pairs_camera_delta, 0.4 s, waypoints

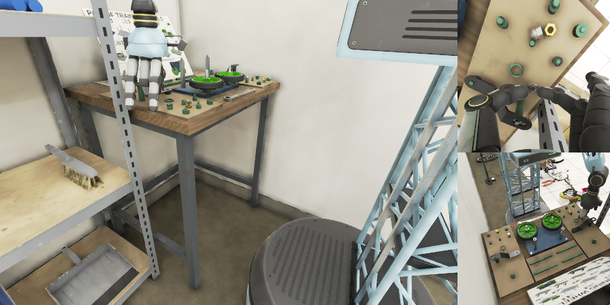R -220 -172 654, -3 87 49, -3 48 -87, 14, tips 0 -21 158, 30 105 171, 0 16 160, -30 106 171. Base. Camera 1012, 3 -87 -49

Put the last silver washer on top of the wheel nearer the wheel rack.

position x=+1 y=-12 z=-7 rotation rx=+0.0 ry=+0.0 rz=-0.1 grip=-14 thumb thumb_x=+0 thumb_y=+3 thumb_z=-1 index index_x=+0 index_y=-5 index_z=+2 middle middle_x=+0 middle_y=-4 middle_z=-2 ring ring_x=+0 ring_y=-5 ring_z=+3
